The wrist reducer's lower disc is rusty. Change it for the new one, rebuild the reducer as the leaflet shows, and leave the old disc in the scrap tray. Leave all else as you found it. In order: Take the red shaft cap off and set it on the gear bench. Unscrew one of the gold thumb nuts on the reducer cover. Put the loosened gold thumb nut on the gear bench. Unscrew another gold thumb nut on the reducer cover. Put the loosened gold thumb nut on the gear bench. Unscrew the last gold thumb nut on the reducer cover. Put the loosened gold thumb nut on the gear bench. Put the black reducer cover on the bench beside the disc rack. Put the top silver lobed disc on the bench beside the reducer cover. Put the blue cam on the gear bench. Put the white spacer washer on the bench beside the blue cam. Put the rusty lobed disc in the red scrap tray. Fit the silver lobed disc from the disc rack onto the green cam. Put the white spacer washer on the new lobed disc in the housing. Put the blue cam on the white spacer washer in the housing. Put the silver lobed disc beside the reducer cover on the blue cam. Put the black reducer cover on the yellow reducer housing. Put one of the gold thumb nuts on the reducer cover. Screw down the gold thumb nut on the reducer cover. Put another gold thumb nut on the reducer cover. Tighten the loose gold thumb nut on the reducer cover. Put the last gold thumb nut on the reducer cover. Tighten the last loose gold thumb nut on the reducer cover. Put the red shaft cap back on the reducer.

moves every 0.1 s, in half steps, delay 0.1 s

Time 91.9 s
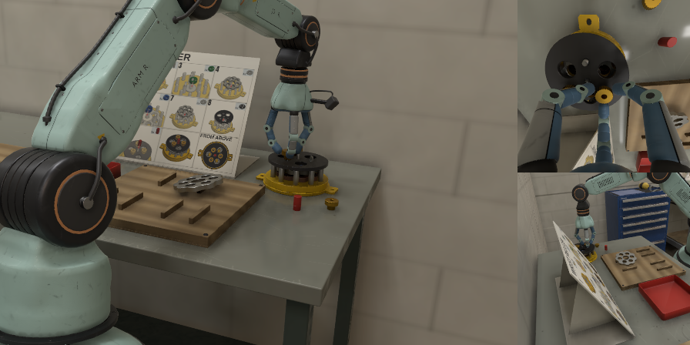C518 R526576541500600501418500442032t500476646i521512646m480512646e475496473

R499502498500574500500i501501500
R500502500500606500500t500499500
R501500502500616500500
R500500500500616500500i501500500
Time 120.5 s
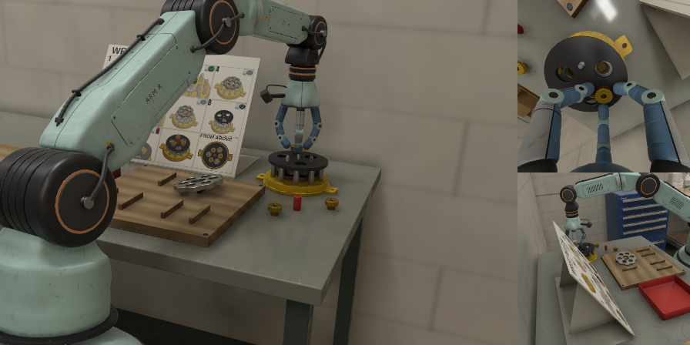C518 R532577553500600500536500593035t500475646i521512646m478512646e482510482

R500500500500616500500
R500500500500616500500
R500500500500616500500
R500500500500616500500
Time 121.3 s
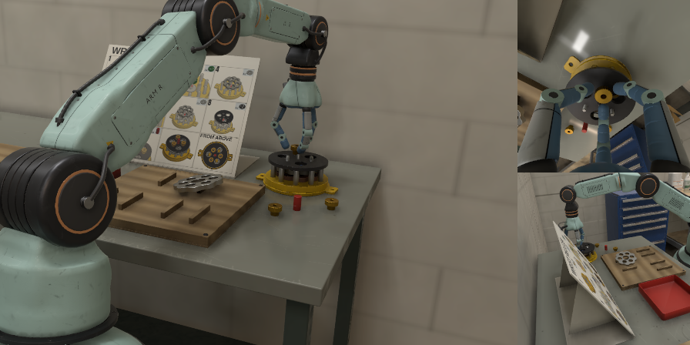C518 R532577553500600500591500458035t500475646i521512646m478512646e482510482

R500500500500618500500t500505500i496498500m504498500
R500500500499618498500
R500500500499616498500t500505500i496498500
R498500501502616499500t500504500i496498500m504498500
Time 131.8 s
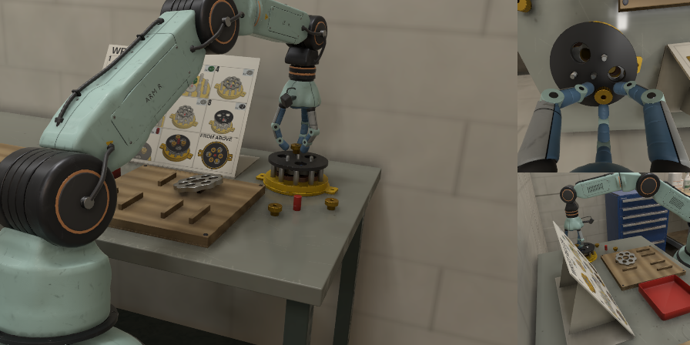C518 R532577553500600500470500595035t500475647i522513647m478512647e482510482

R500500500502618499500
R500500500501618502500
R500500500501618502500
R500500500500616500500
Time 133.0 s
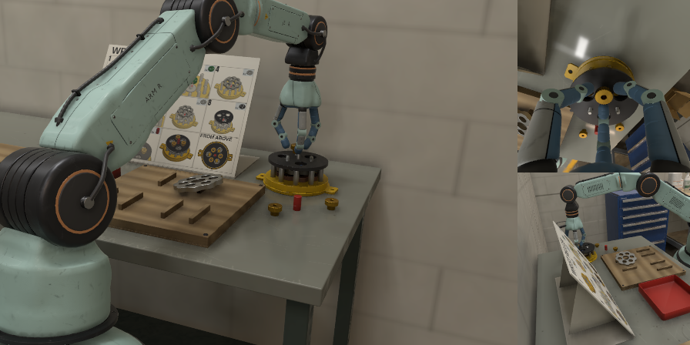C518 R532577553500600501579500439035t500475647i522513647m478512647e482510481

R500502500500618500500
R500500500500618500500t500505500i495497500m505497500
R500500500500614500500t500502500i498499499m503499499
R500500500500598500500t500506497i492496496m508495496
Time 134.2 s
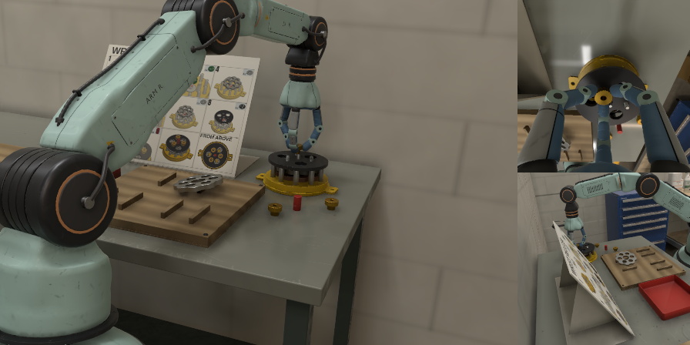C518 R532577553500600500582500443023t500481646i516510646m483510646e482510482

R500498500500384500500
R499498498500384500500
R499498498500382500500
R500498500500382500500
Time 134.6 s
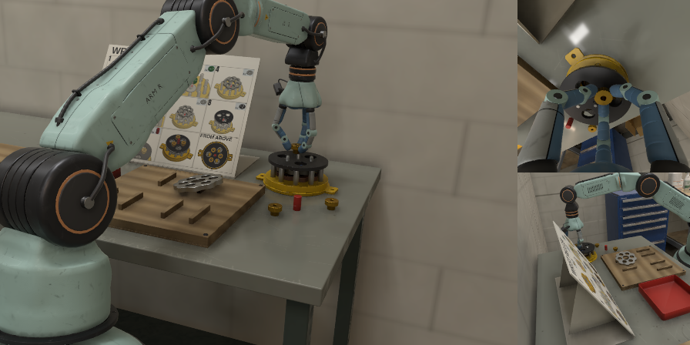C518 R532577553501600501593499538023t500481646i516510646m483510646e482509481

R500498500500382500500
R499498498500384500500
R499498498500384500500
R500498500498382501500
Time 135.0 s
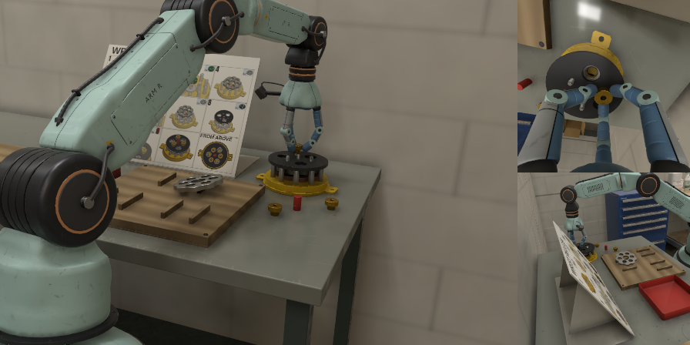C518 R532577553500600501530499595023t500481646i516510646m483509646e482509481

R500498500498382501500
R500498500500382500500
R500498500500382500500
R500498500500382500500
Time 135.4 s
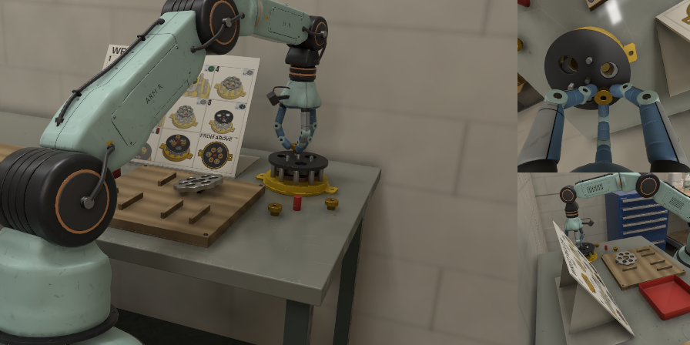C518 R532577553500600501455499589023t500481646i516509646m483510646e482510481

R500498500500384500500
R500498500500380500500
R500496500499382498500
R500498500499382498500t500512495i487491493
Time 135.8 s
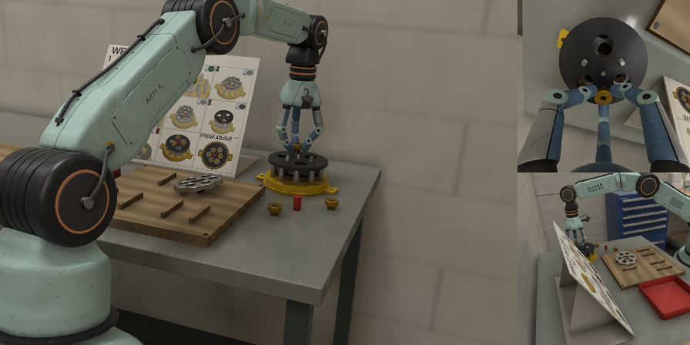C518 R532576553500600500402500522023t500481646i516509646m483510646e482510482

R500496500500382500500
R500496500500392500500
R500498500500434500500
R499500498500476500500
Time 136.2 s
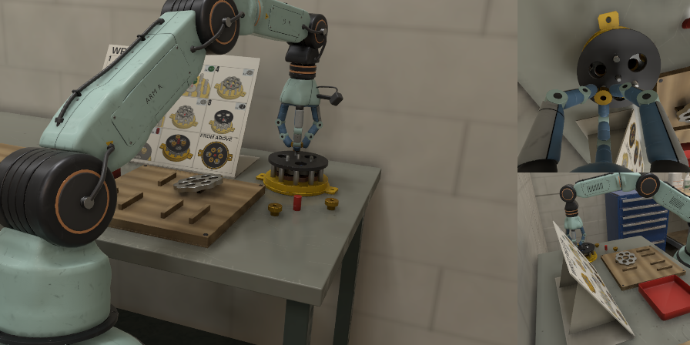C518 R532576553500600500417500444023t500480646i516509646m484510646e482510481

Rt500510496i489493495m512490493
Rt500508496i491495496m510492494
R500496500500500500500
R500476500
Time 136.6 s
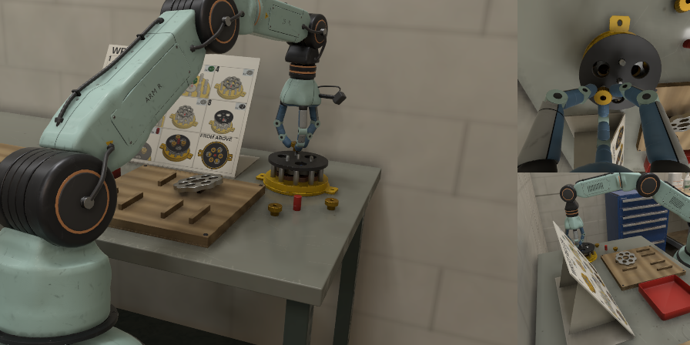C518 R532575553500600500420500440023t500480646i516509646m483509646e482509481

R501458496500502500500
R502460480500516500500
R505476463500532500500
R509500434500552500500t500510496i491494495m511492494
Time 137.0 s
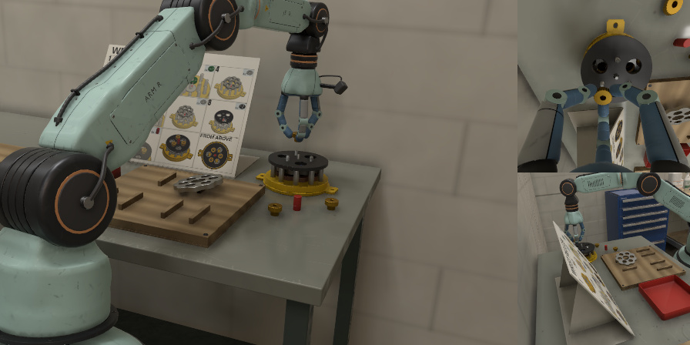C518 R532569550500600500415501447023t500480646i516509646m483509646e481505478

R513520412500570500500t500511495i489493494m512491493
R513530400500580500500t500512495i488493494m513490493
R514532395500584500500t500513494i487492493m515490491
R515534391500586500500
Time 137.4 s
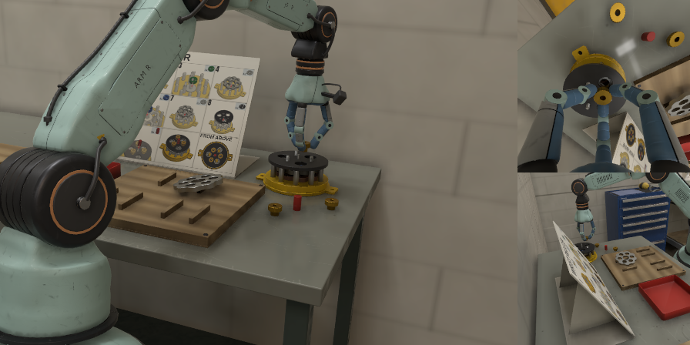C518 R535574527500600501400500507023t500480646i516509646m483509646e476491466

R514532395498584501500
R514530395498584501500
R514530404498580501500
R511532419498568501500
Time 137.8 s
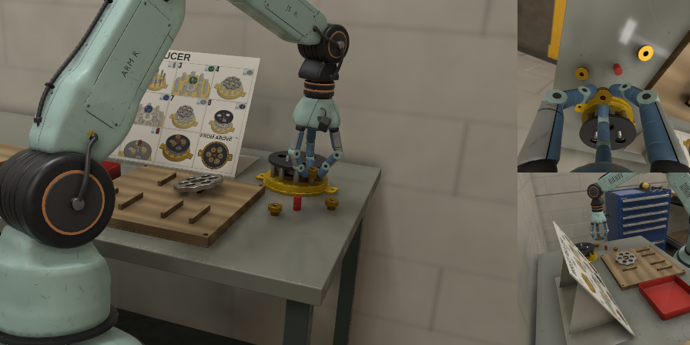C518 R538580508500600501419500558023t500480646i516509646m483509646e474485457

R507534441500550500500
R505538467500528500500
R502540487
R501538496t500511496i490494495m512491494
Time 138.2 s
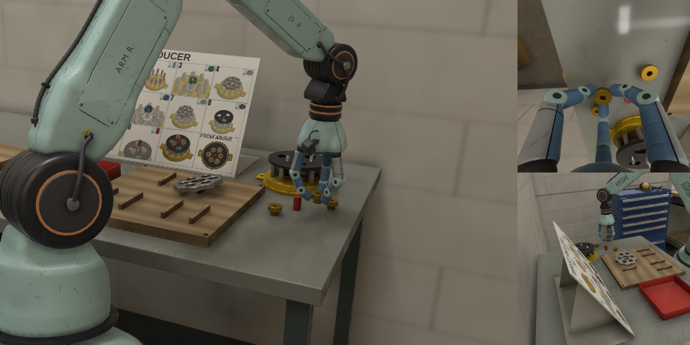C518 R539589497500600501441499581023t500480646i516509646m483509646e476484455

R499530498t500507497i494496497m507494496
R500518500t500502499i498499499m503498499
Rt500499500i501500500m499501500
Rt500497500i503501500m498502500
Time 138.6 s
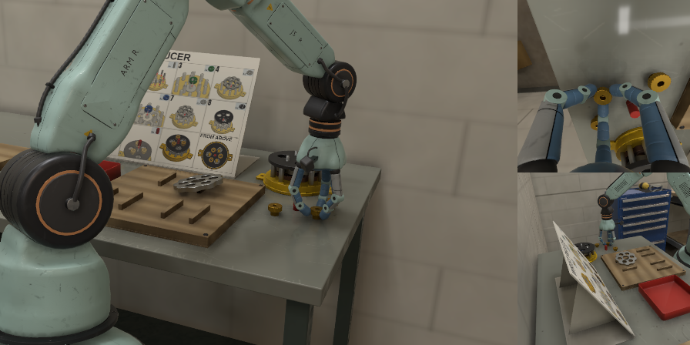C518 R539594496500600501441499580025t500479646i517509646m483509646e477486456

Rt500496500i504502500m497502500
Ri503502500
Rt500499500i503502500m497502500
Rt500499500i502502500
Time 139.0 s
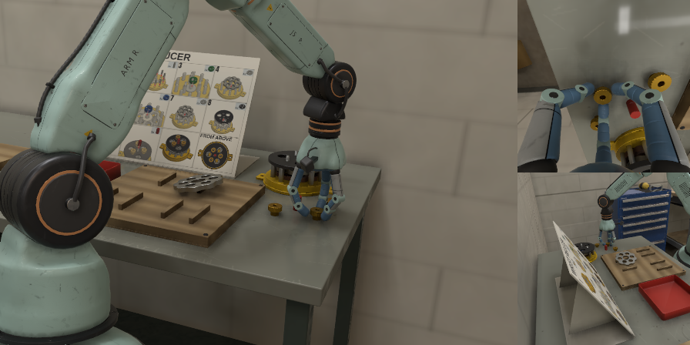C518 R539594496500600501440499580032t500475646i520511646m480511646e477486456

Ri502502500m498502500
hold
hold
hold
R500478500
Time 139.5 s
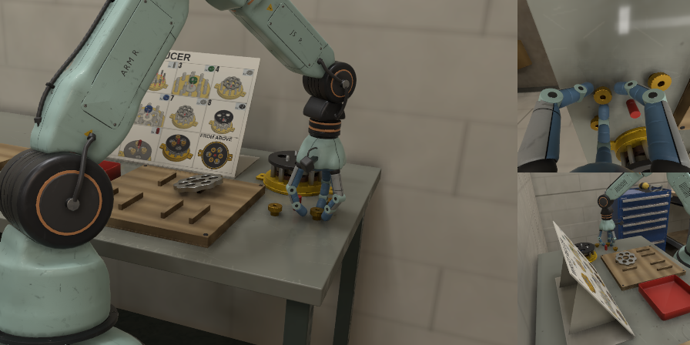C518 R539594496500600501440499580037t500474646i523513646m478513646e477486456

R501454502t500493500i506503500m494503500
R499444511500504500500t500491500i508505500m492504500
R497446524500508500500
R493456552500516500500
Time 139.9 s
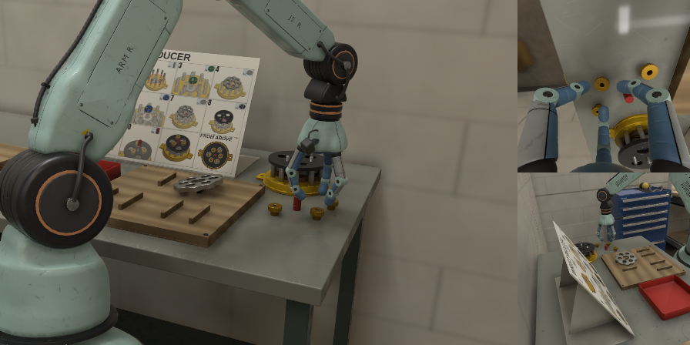C518 R539582500501600501444499583053t500466646i530517646m471517647e474483455

R489468579498524501500
R486476592498530501500
R486476598500532500500
R486476598502532501500
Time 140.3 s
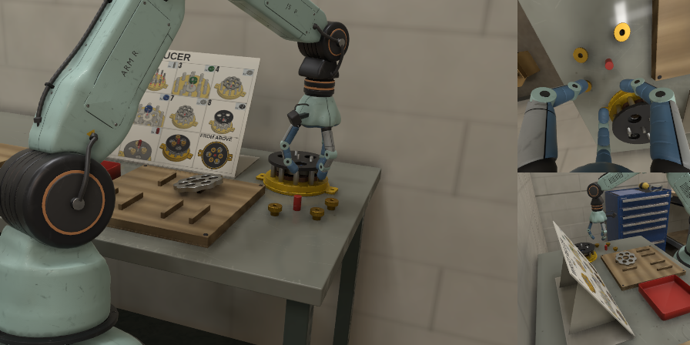C518 R536576518501600500461501592055t500465646i531518646m470517647e475488462

R486476598502532501500
R486478592502530499500
R487480586502526499500
R490490568500522500500
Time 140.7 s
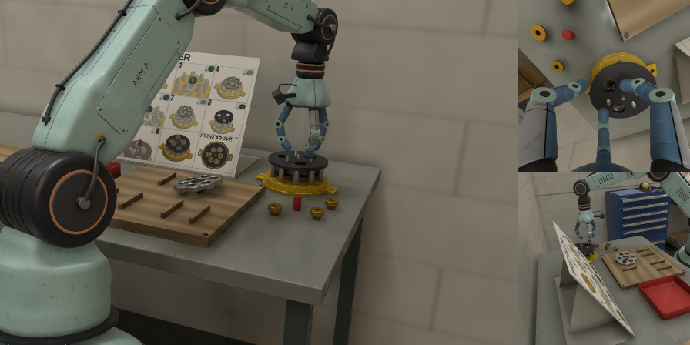C518 R533571538501600500483500599055t500465646i531518646m470517647e478497472

R494502548500516500500
R498514528502510501500
R499520511
R499516502
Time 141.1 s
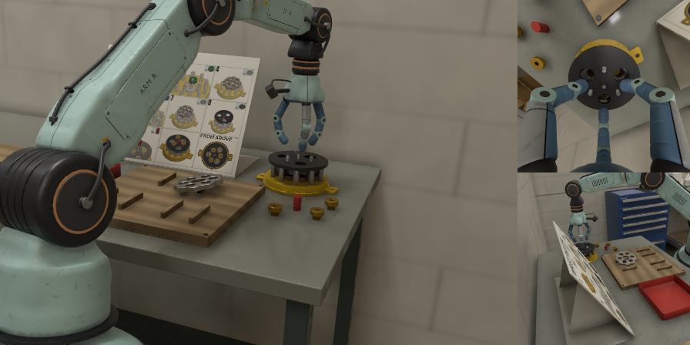C518 R532573545500600500491500600055t500465646i531518646m470517647e480502476

hold
hold
hold
R501512498
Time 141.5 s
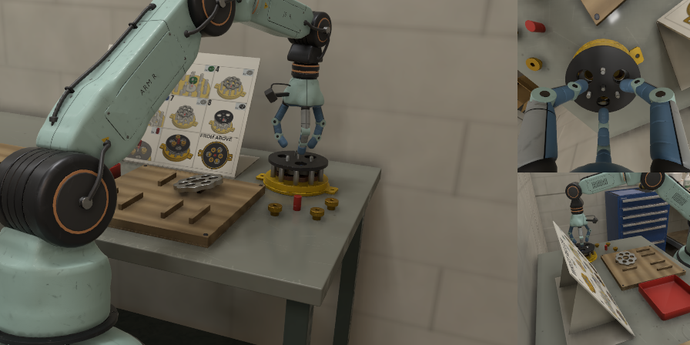C518 R532575545500600501491499600055t500465646i531518646m470517647e480502476

R502524499
R500528500
R498528501499498498500
R500522500
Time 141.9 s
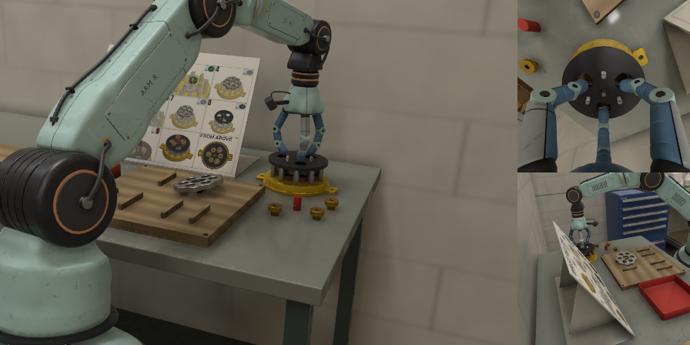C518 R532580545500600501490499600055t500465646i531518646m470517647e480503477

R500518500500500500500t500505500i495497500m505497500
R500512500t500511500i490494500m510495500
Rt500502499i497498499m504498499
R500500500t500511496i486492494m515492494
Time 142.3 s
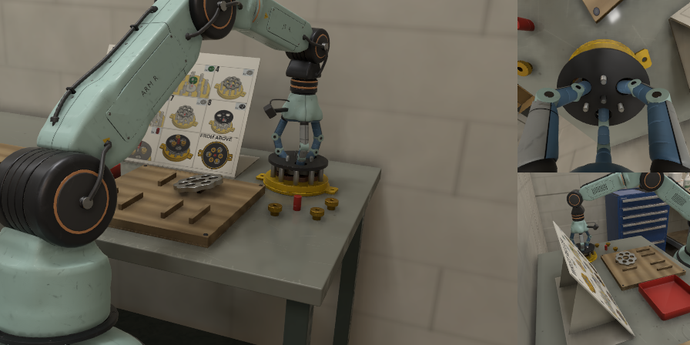C518 R532583545500600500490500600042t500471646i525514646m475514647e480504477

Rt500520491i476486487m525486486
Rt500526489i469483482m531482481
Rt500524489
hold
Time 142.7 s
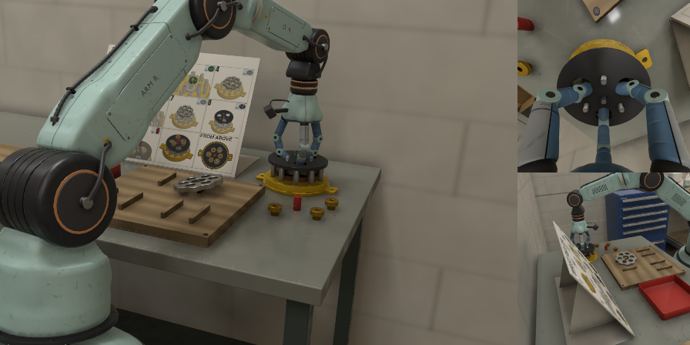C518 R532583545500600500490500600037t500474645i523514645m477513645e480504477

hold
Rm530484482
R500496500
hold
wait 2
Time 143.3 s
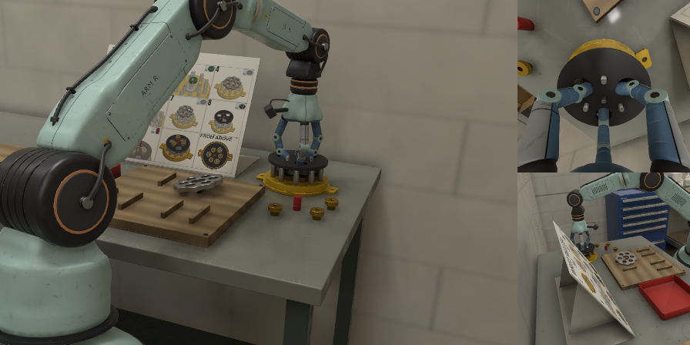C518 R532583545500600500490500600037t500474645i523514645m477513645e480504477

R500486500
R500472500
R500464500
R499464498
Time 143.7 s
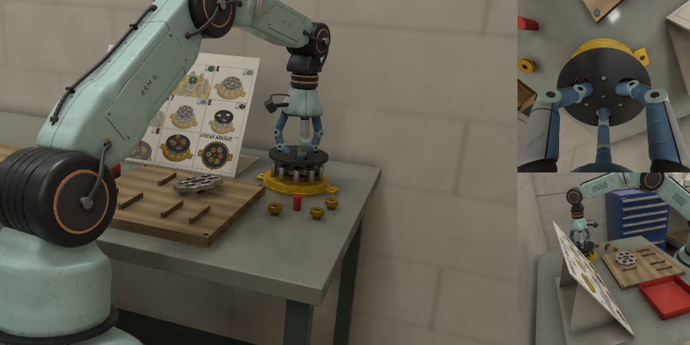C518 R532578545500600501490499600037t500474645i523514645m477513645e480503477

R500464500
R498464499
R494468494
R487472485
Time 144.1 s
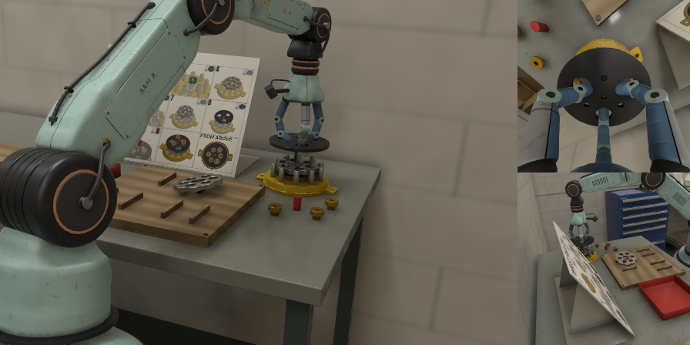C518 R532571544500600501490499600037t500474645i523514645m477513645e479501475

R471486467500498500500
R453500450
R441506437500496500500
R436510430i471482483m530485482
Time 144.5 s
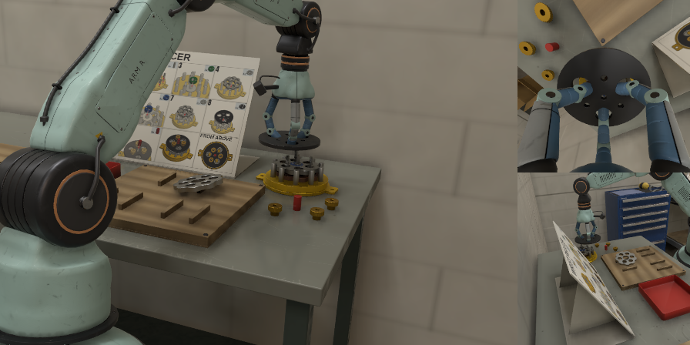C518 R523570535501600501488499599037t500474645i523514645m477513645e470489467

R436512428498498501500
R434512428498496501500
R435512430
R435512430499496502500
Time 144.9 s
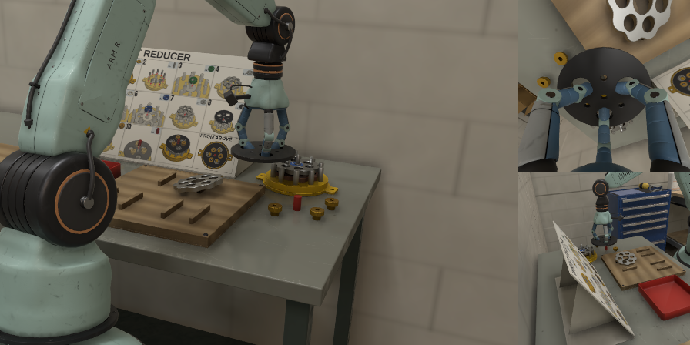C518 R508573519501600501486499599037t500474645i524513645m478513645e459479454

R436512430
R436514428498496501500i469483482
R436512430
R437512431498498501500
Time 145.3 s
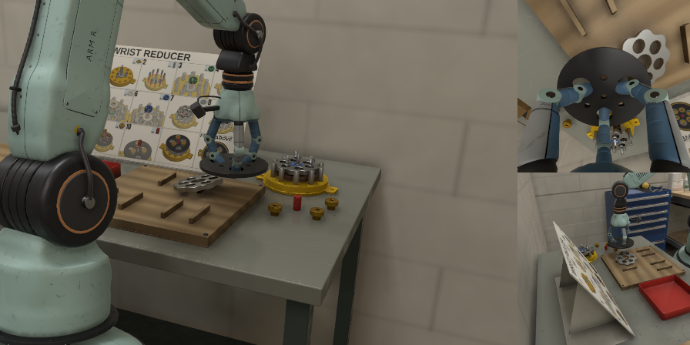C518 R494577503501600501484499599037t500474645i524513645m478514645e449473442

R437512431498496501500
R437514431
R441512437501498502500
R449510444501498502500
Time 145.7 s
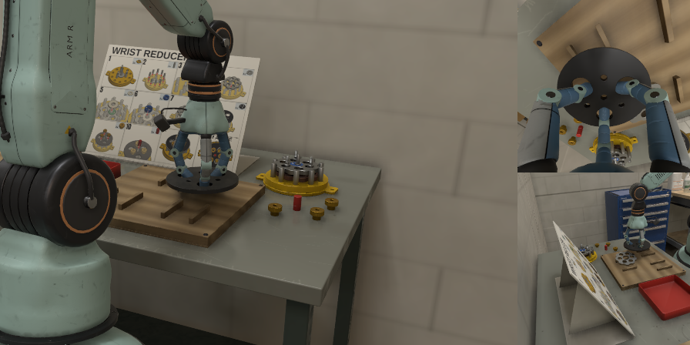C518 R481580489501600501482499598037t500474645i524513645m478514645e440469428

R462506457
R475504474498498501500
R488502487
hold
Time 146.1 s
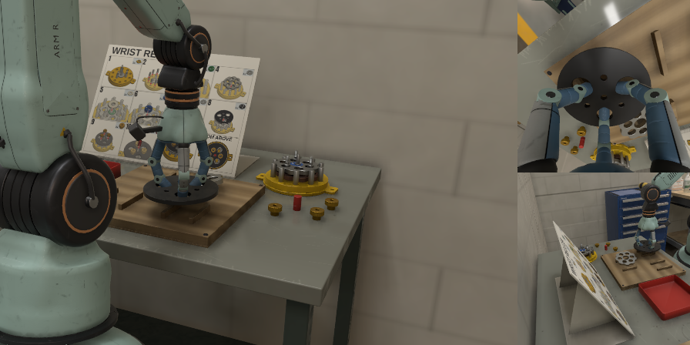C518 R475582482501600501480499598037t500474645i524513645m478514645e437469422

Ri469484482m529484483
hold
hold
hold
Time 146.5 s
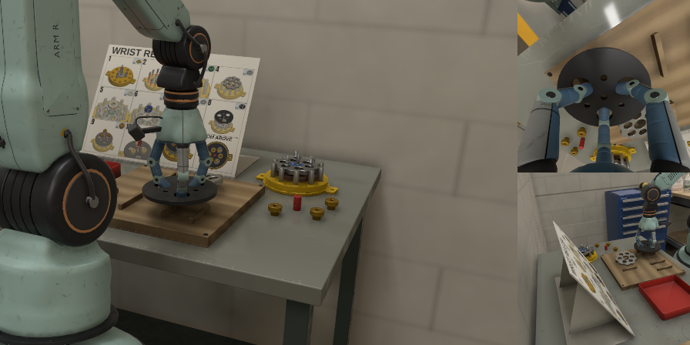C518 R475582482500600501480500598037t500474645i524514645m478514645e437469422

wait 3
R499512502
R499524504500502500500
R499526504
R499522502500502500500
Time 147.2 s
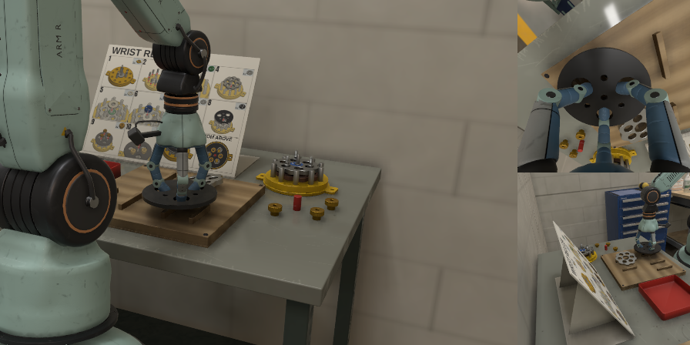C518 R474585483500600500481500598037t500474645i524514645m478514645e439469425

R501516502
R500514500t500518492i475487487m523488488
R500510500t500506498i491495497m508496497
Rt500499500i501500500m499500500
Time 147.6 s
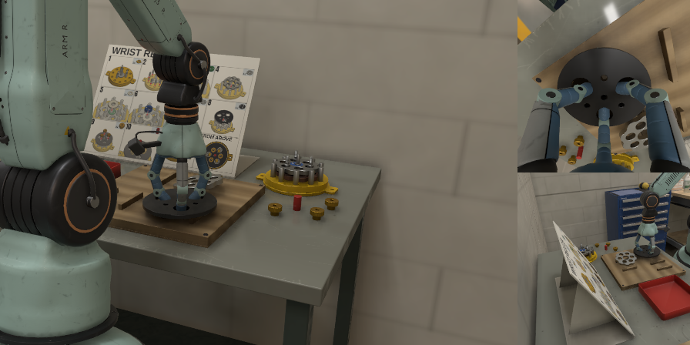C518 R474589483500600500482500598038t500474645i524514645m478514645e440469428

Rt500497500i503502500m498501500
Rt500496500i504502500m497502500
hold
Ri501501500m497502500
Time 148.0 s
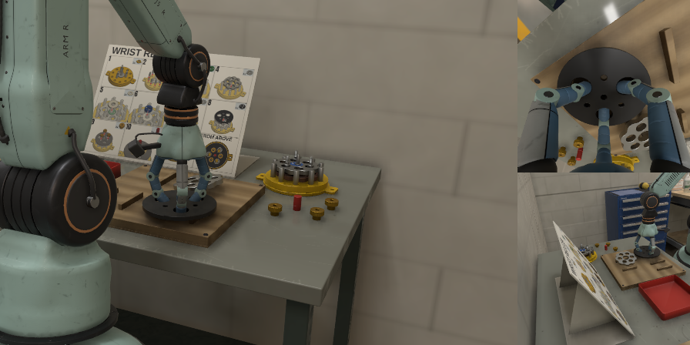C518 R474589483500600500482500598045t500470645i528516646m475515646e440469428

Rt500498500i501501500m496502500
Rt500497501i501501501m497501501
Rt500497501i502501501m497501501
hold
hold
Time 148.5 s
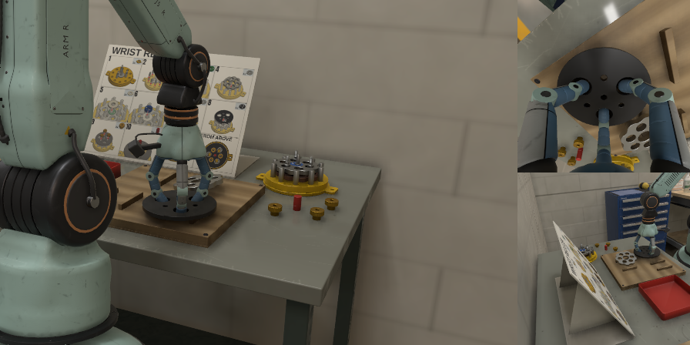C518 R474589483500600500482500598053t500466646i530517646m470517647e440469428

R502478499t500499500
R505456503t500504500i497498500m503498500
R516454518t500507499i492495498m509495498
R530464537500502500500t500503500i497498500m503498500
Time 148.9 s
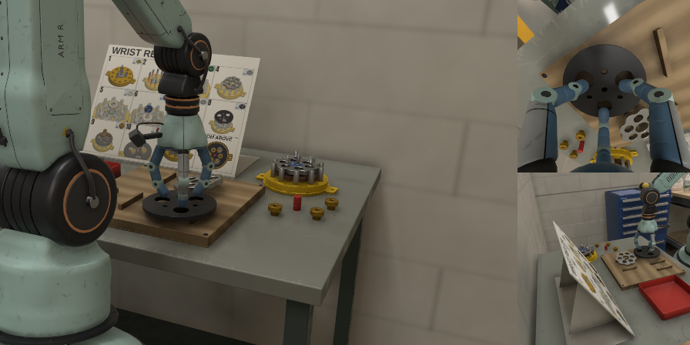C518 R477581486500600501482499598043t500470646i526514646m475515646e438469425

R551478556t500508497i489494496m511493496
R565488570500504500500t500499501i502501501m498501501
R570492577t500498501
R573492580500502500500i505503502
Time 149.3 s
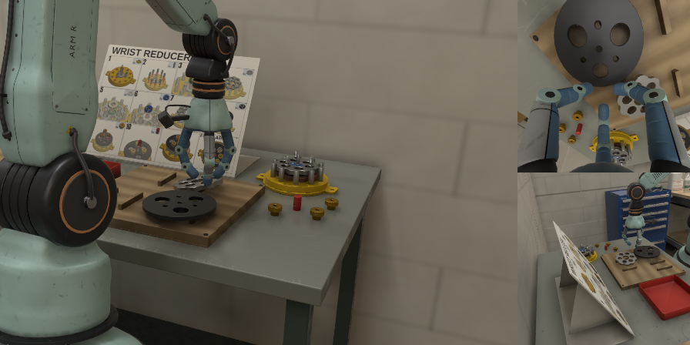C518 R489578499500600500484500599041t500471646i524514646m476514646e446471438

R573492580500504500500
R573494580
R573492580501504498500
R572492578
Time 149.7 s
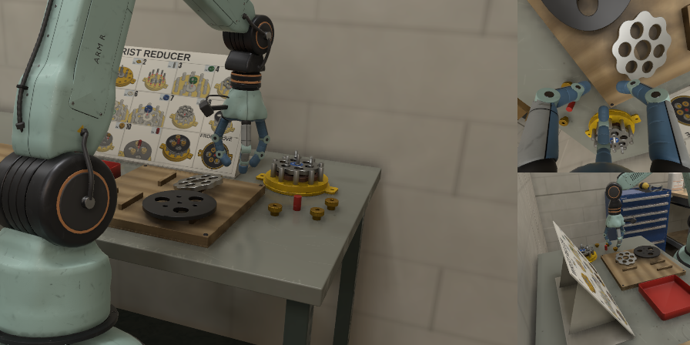C518 R505576516500600499486501599045t500470647i526515646m474515647e458478453

R572492578502504499500
R570492577
R570492579502502499500
R567494576501502498500
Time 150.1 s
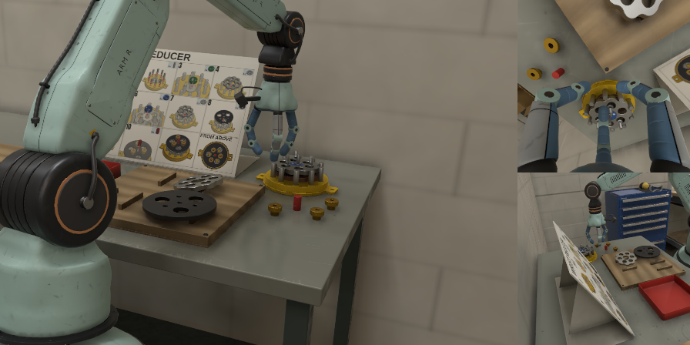C518 R521574533499600499489500599045t500470647i526515646m474515647e470490467

R559496563501504498500
R546496549
R528502531
R516508518
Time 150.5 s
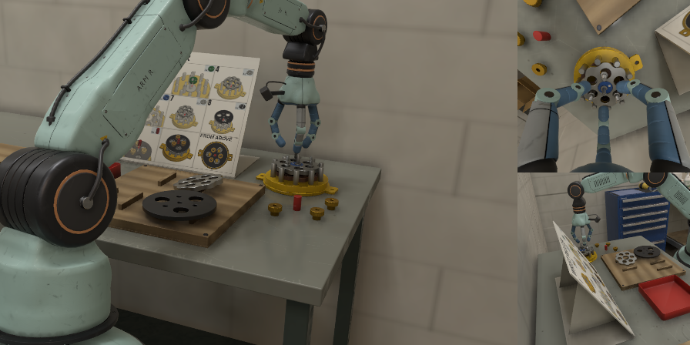C518 R531574544500600499490501600045t500470647i526515646m474515647e479501476

R507506508502500499500
hold
hold
R500516500
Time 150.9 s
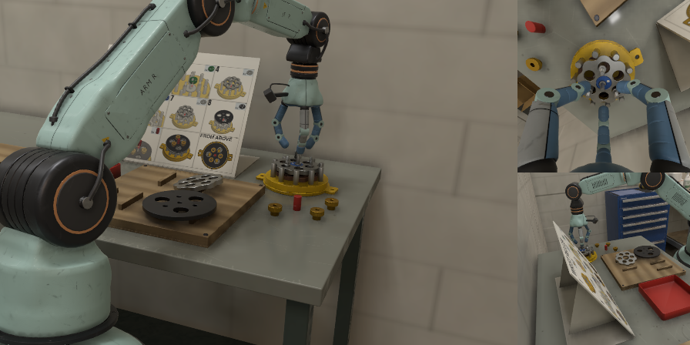C518 R532575545500600500490500600045t500470647i526515646m474515647e480502476

R501534502500502500500
R501542502
R500540500
R500532500
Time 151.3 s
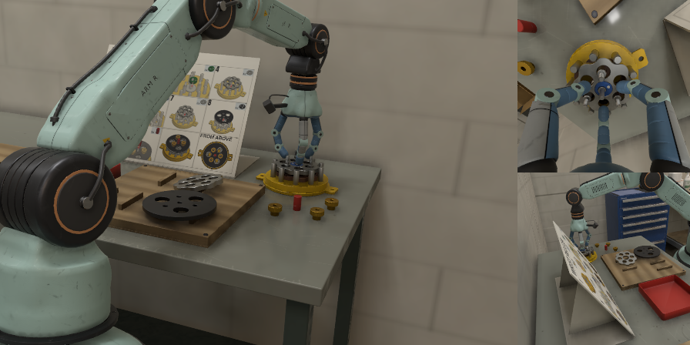C518 R532582545500600500491500600045t500470647i526515646m474515647e480504478

R500524500t500505500i496498500m505498500
R500514500
Rt500505500i496498500m504497500
R500502500t500501500i499500500m501499500
